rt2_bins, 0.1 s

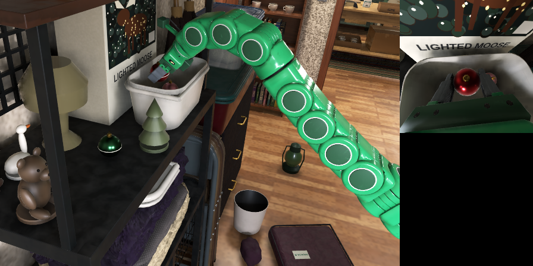R 930 -119 1339, 67 -24 -71, -3 -96 29, 56. Camera 522 829 1734, 23 -83 -50, -95 -31 7

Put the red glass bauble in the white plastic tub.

0 130 122 116 127 133 126 110
